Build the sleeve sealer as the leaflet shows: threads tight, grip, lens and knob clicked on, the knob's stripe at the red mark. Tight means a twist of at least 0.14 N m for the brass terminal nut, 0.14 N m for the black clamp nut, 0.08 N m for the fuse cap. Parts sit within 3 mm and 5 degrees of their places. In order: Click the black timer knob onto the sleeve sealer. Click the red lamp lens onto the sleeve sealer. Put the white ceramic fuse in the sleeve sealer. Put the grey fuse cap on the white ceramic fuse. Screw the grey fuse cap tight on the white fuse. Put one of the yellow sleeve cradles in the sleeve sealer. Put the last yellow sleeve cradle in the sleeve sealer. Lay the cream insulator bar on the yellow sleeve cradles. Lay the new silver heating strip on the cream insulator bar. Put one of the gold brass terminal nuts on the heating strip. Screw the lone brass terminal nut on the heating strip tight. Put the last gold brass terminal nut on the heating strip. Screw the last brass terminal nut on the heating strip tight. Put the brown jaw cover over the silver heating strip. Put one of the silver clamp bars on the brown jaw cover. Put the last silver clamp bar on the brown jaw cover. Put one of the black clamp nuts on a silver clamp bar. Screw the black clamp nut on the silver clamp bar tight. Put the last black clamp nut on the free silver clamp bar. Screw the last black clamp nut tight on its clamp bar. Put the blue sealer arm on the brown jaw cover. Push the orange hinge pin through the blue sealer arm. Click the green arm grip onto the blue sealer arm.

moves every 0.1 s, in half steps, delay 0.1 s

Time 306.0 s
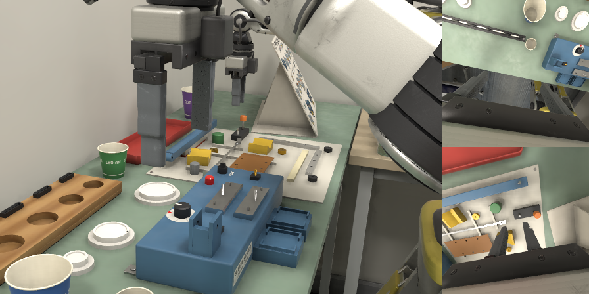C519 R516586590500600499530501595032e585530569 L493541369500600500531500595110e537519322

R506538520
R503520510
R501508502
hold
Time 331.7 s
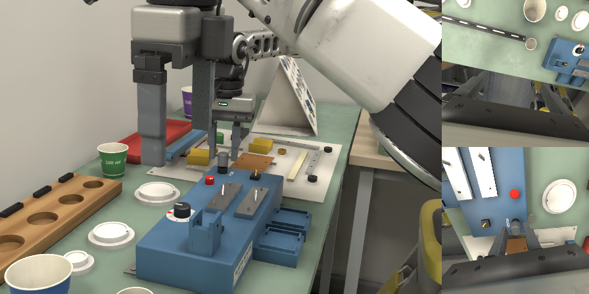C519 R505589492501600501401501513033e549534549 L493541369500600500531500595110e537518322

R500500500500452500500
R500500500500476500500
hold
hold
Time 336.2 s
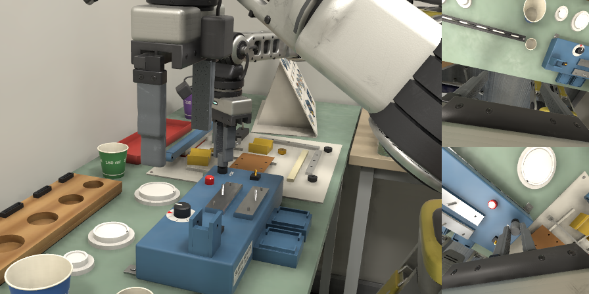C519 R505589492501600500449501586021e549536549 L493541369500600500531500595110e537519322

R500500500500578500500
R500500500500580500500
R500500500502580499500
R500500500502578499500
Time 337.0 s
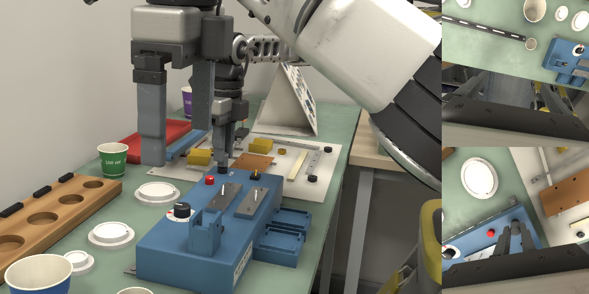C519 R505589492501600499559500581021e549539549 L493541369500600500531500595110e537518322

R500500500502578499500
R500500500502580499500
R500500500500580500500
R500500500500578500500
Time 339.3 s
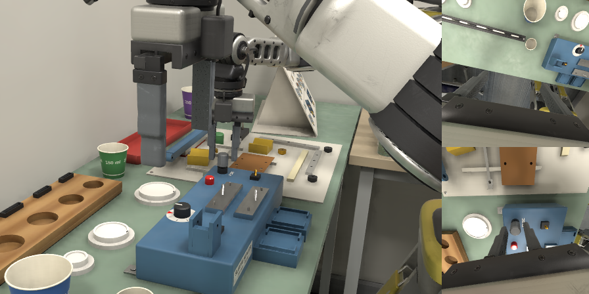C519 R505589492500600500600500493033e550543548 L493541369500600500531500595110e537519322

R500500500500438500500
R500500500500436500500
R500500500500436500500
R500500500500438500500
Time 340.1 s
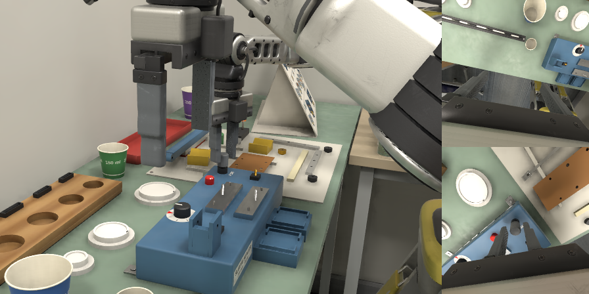C519 R505589492501600500566500575033e549540548 L493541369500600500531500595110e537518322

R500500500498438501500
R500500500498438501500
R501500502500436500500
R500500500500436500500
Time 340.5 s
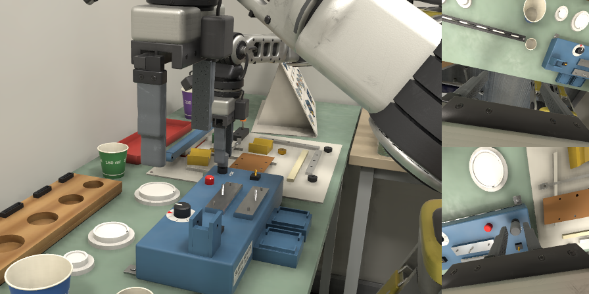C519 R505589492501600499525500597033e549540549 L493541369500600500531500595110e537518322

R500500500500438500500
R500500500500438500500
R500500500500436500500
R500500500500436500500
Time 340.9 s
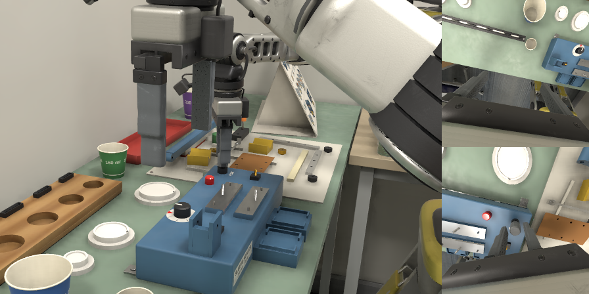C519 R505589492501600500473500596033e549539549 L493541369500600500531500595110e537518322

R500500500500438500500
R500500500500438500500
R500500500500438500500
R500500500500436500500
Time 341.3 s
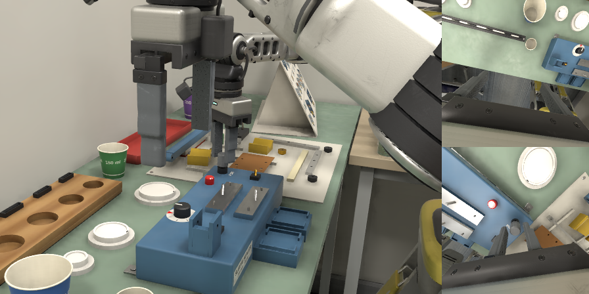C519 R505589492501600501433500574033e549538549 L493541369500600500531500595110e537518322

R500500500499436498500
R498500501499438498500
R498500501498438501500
R500500500498438501500
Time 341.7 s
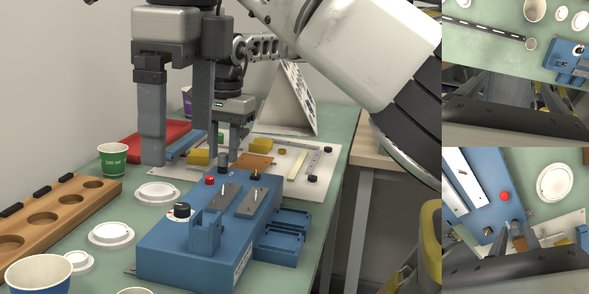C519 R505589492501600501407501536033e549537549 L493541369500600500531500595110e537518322

R500500500500450500500
R500500500
R500500500500494500500
hold
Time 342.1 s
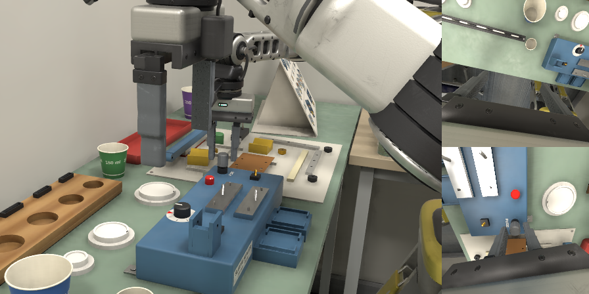C519 R505589492501600501401501514033e549537549 L493541369500600500531500595110e537518322

hold
R502500499
hold
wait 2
R500500500500500500497
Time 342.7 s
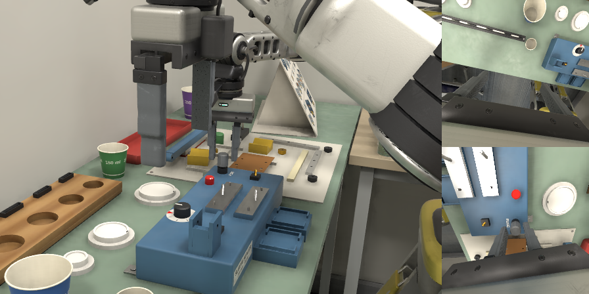C519 R505589492501600501401501515033e549537549 L493541369500600500531500595110e537518322

hold
R500500500500500500497
hold
R500500500500500500497
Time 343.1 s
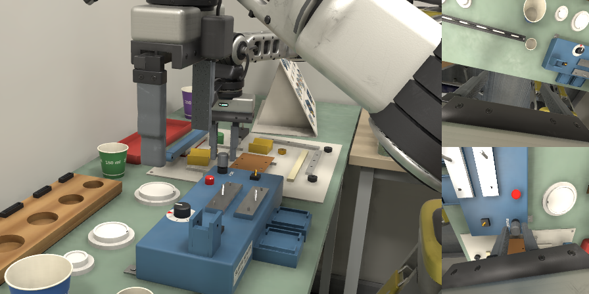C519 R505589492501600501401501515027e549537549 L493541369500600500531500595110e537518322

hold
R500500500500500500497
hold
R500500500500500500497
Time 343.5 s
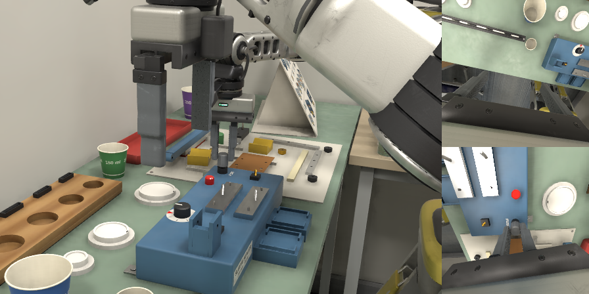C519 R505589492501600501401501515021e549537549 L493541369500600500531500595110e537519322

hold
hold
hold
hold
R500500500500500500497
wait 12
R500500500500518500500
R500500500500550500500
R500500500500572500500
R500500500502580499500
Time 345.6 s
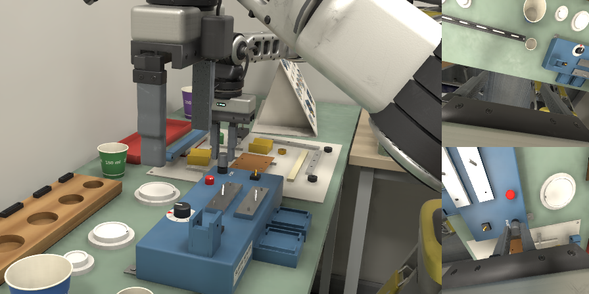C519 R505589492501600500407501537021e549537549 L493541369500600500531500595110e537519322

R500500500502582499500
R500500500500582500500
R500500500500582500500
R500500500500582500500
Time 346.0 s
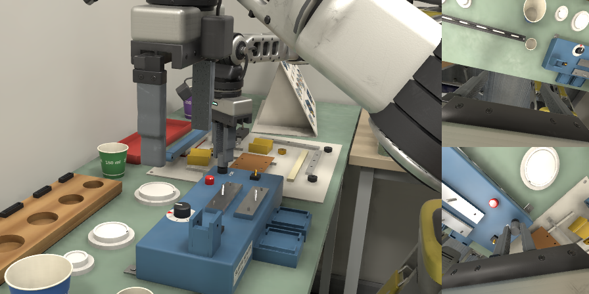C519 R505589492501600500444501583021e549538548 L493541369500600500531500595110e537519322

R500500500500580500500
R500500500501580502500
R500500500502582499500
R500500500500582500500
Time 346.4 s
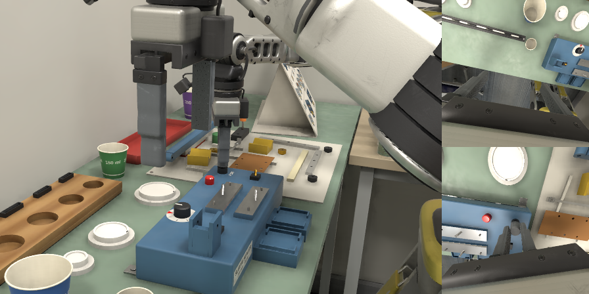C519 R505589492501600500500500600021e549540548 L493541369500600500531500595110e537519322

R500500500500582500500
R500500500500580500500
R500500500502580499500
R500500500502582499500
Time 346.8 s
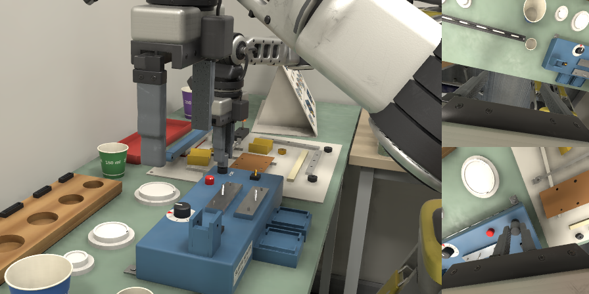C519 R505589492501600499557500582021e549542548 L493541369500600500531500595110e537519322

R500500500500582500500
R500500500501582502500
R500500500502580499500
R500500500500580500500
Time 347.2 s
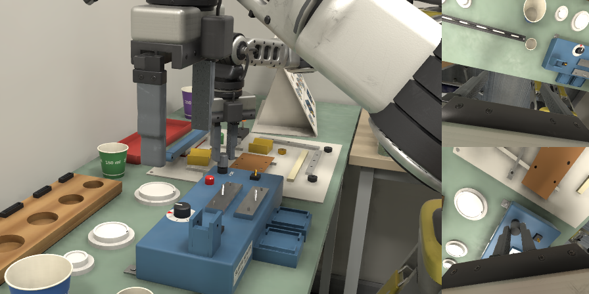C519 R505589492500600499593500536021e550543548 L493541369500600500531500595110e537518322

R500500500500582500500
R500500500500564500500
R500500500500532500500
hold
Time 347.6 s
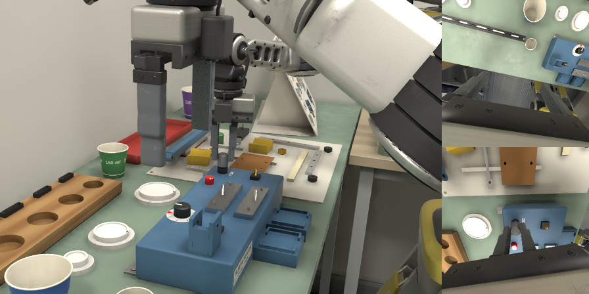C519 R505589492500600499599500486021e550545548 L493541369500600500531500595110e537518322

hold
R500500500500500500512
hold
hold
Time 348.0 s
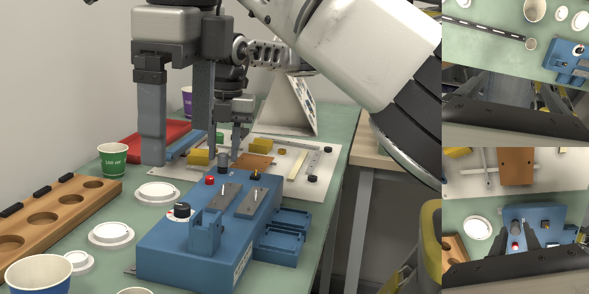C519 R505589492500600499599500485033e550545548 L493541369500600500531500595110e537518322

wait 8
R500500500500486500500
R500500500500462500500
R500500500500444500500
R500500500500438500500
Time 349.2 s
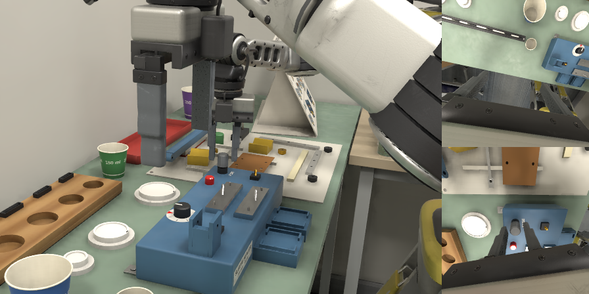C519 R505589492500600499600500498033e550545548 L493541369500600500531500595110e537519322

R500500500500436500500
R500500500500436500500
R500500500500438500500
R500500500500438500500
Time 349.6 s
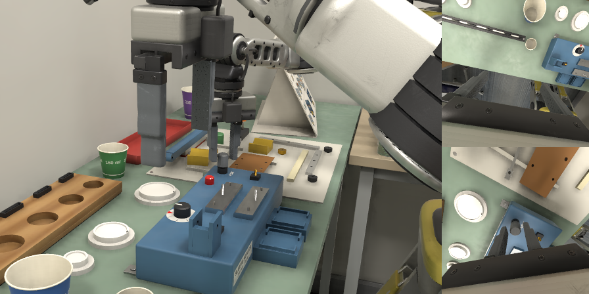C519 R505589492501600499590500543033e550544548 L493541369500600500531500595110e537518322

R500500500500436500500
R501500502499436498500
R501500502499438498500
R500500500498438501500
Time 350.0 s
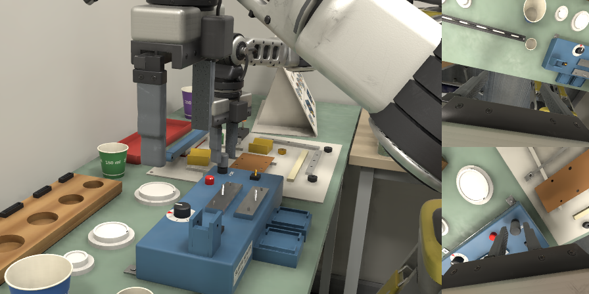C519 R506589492502600500557499582033e549542548 L493541369500600500531500595110e537518322

R500500500498438501500
R500500500500436500500
R498500501500436500500
R500500500500438500500
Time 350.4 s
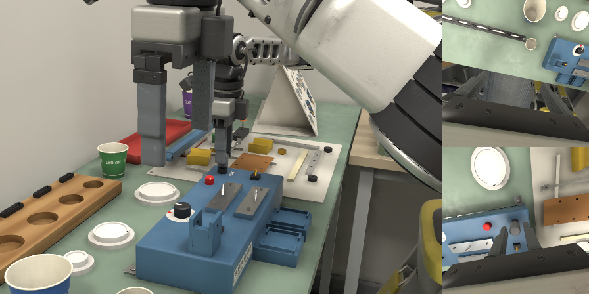C519 R505589492502600500514500599033e549541548 L493541369500600500531500595110e537518322

R500500500500438500500
R500500500500438500500
R500500500500436500500
R502500499500436500500
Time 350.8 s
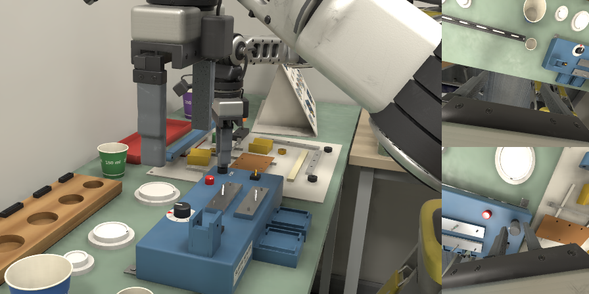C519 R505589492502600500474500597033e549540548 L493541369500600500531500595110e537518322

R502500499500438500500
R500500500500438500500
R500500500499436498500
R500500500497436499500
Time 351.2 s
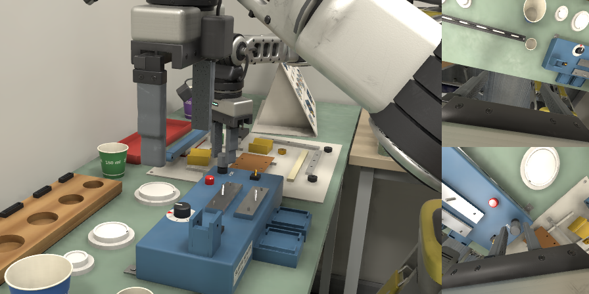C519 R506589492501600501433500574033e549539548 L493541369500600500531500595110e537518322

R500500500498438501500
R498498501500438500500
R498498501500438500500
R500500500500452500500
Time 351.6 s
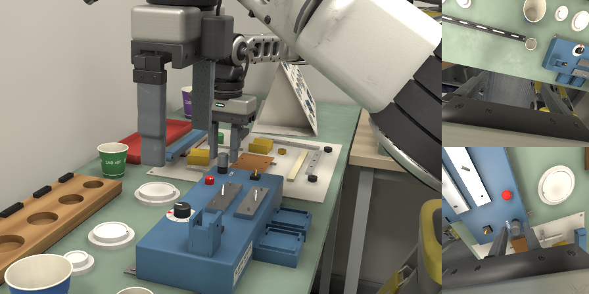C519 R506589492501600501407501536033e549538548 L493541369500600500531500595110e537518322

R500502500500476500500
hold
hold
R502500499500500500500
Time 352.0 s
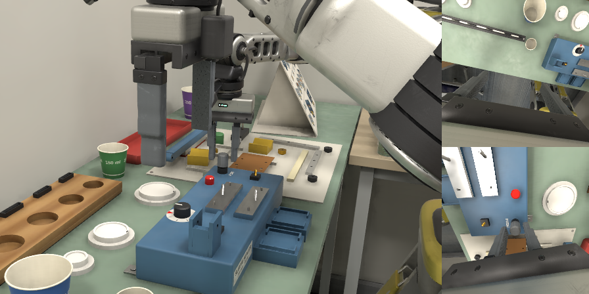C519 R505589492501600501401501515033e549538548 L493541369500600500531500595110e537518322

hold
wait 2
R500500500500500500497
hold
hold
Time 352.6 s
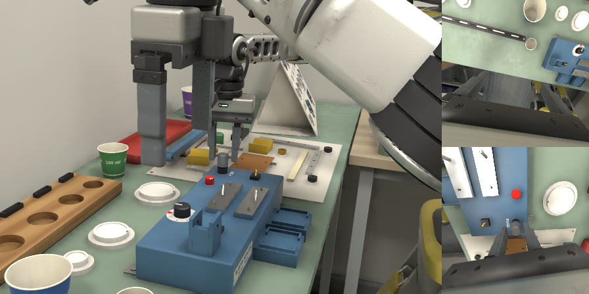C519 R506589492501600501401501515033e549538548 L493541369500600500531500595110e537518322

R500500500500500500497
hold
R500500500500500500497
hold
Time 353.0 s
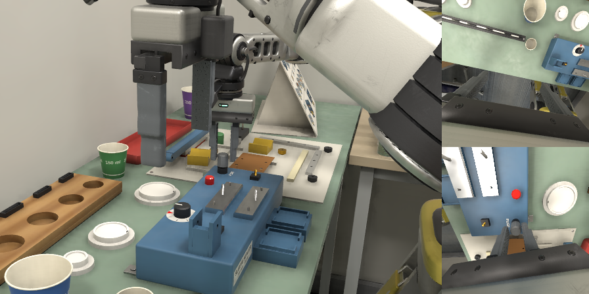C519 R506589492501600501401501515027e549538548 L493541369500600500531500595110e537518322

R500500500500500500497
hold
R500500500500500500497
hold
hold
hold
R500500500500500500497
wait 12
R500500500500518500500
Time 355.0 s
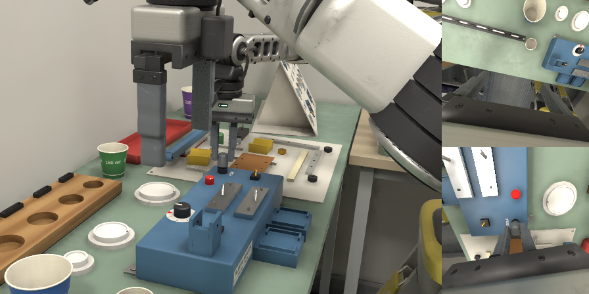C519 R505589492501600501401501515021e549538548 L493541369500600500531500595110e537518322

R500500500500550500500
R500500500500572500500
R500500500500580500500
R500500500500582500500
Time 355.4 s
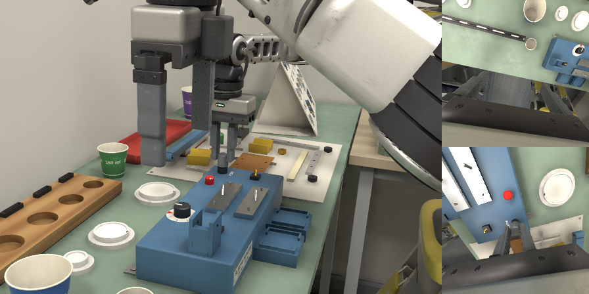C519 R505589492501600501410501544021e549539548 L493541369500600500531500595110e537519322

R500500500500582500500
R500500500500582500500
R500500500502582499500
R500500500502580499500
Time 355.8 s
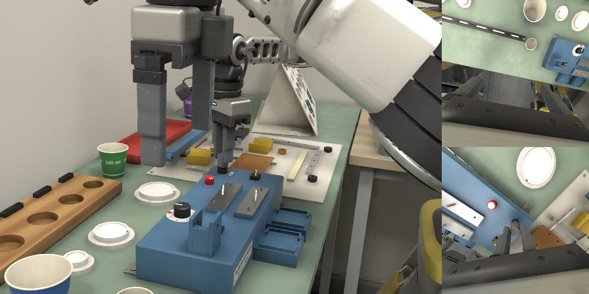C519 R505589492502600500451501587021e549540548 L493541369500600500531500595110e537519322

R500500500500580500500
R500500500501582502500
R500500500503582501500
R500500500500582500500
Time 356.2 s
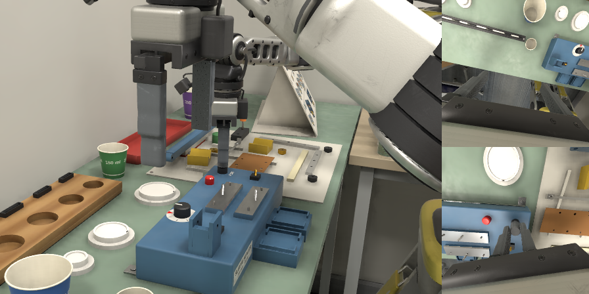C519 R505589492501600500509500600021e549542548 L493541369500600500531500595110e537519322

R500500500500580500500
R500500500500580500500
R500500500500582500500
R500500500500582500500
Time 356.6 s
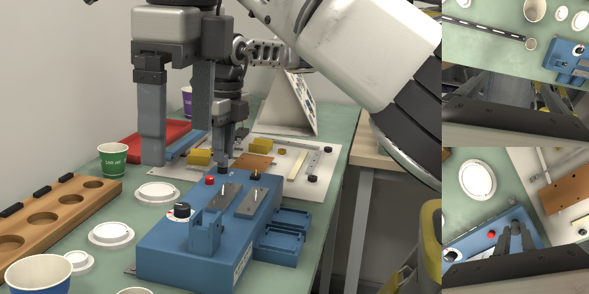C519 R505589492501600499569500573021e550544548 L493541369500600500531500595110e537518322

R500500500502580499500
R500500500502580499500
R500500500500582500500
R500500500500582500500
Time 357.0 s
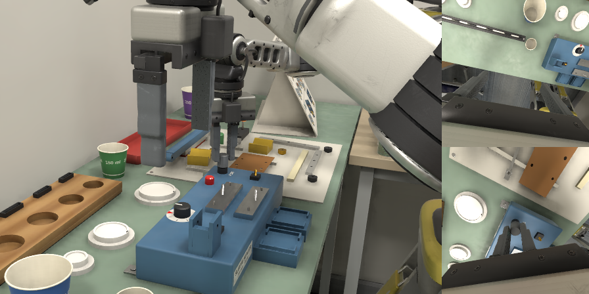C519 R505589492501600499596500529021e550546547 L493541369500600500531500595110e537518322

R500500500500564500500
R500500500500532500500
hold
hold
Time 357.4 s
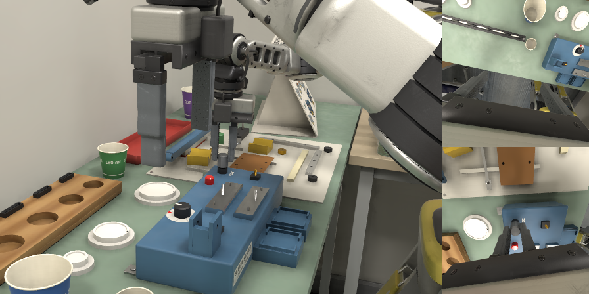C519 R505590492500600499599500485021e550547547 L493541369500600500531500595110e537518322

R500500500500500500512
hold
hold
hold
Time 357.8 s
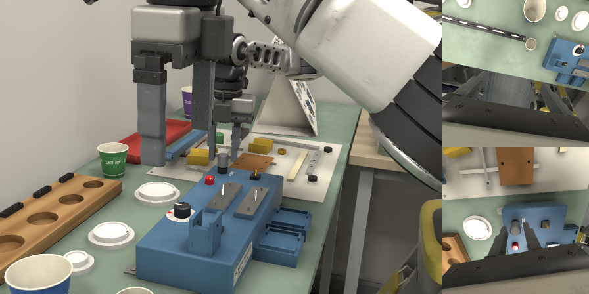C519 R505590492500600499599500485033e550547547 L493541369500600500531500595110e537518322

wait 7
R500500500500486500500
R500500500500462500500
R500500500500444500500
R500500500500438500500
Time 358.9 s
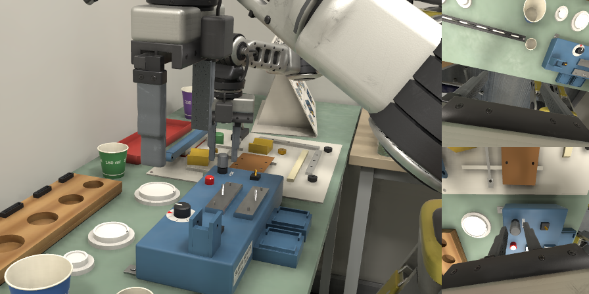C519 R505590492500600499600500497033e550547547 L493541369500600500531500595110e537519322

R500500500500436500500
R500500500500436500500
R500500500500438500500
R500500500500438500500
